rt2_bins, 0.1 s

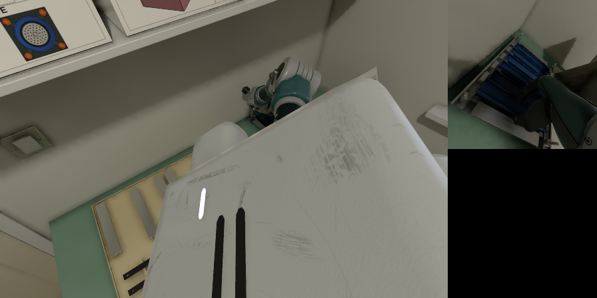R -22 -802 890, 0 0 -100, -81 -59 0, 29, tips 15 24 124, 23 68 126, 6 69 125, -10 43 56, -22 42 51. Base. Camera 107 2 1649, 8 -65 -76, -100 -5 -7

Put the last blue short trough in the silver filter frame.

0 128 128 127 128 128 128 216 128 128 128 128 128 128 128 128 128 128 128 128 128 128 128 128 128 128
